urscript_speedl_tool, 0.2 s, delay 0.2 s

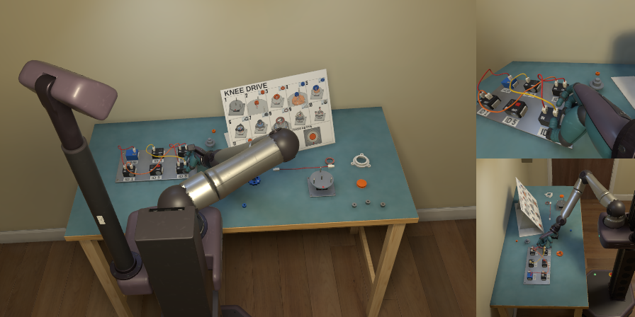R -301 1393 1307, -69 72 0, -2 -2 100, 14, tips 17 26 107, 17 68 108, 6 43 73, -10 41 63, -21 40 57. Base. Camera 1429, -5 72 69, 100 7 0

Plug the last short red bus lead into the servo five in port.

speedl(in_tool([0.003, 0.000, -0.003, 0.00, 0.00, 0.00]), a=5)
rq_move(213)
set_thumb([0.000, 0.000, 0.000])
set_index([0.000, 0.000, 0.000])
set_middle([0.000, 0.000, 0.000])
set_ring([0.000, 0.000, 0.006])
set_little([0.003, -0.003, 0.005])
set_base([0.000, 0.000, 0.00])
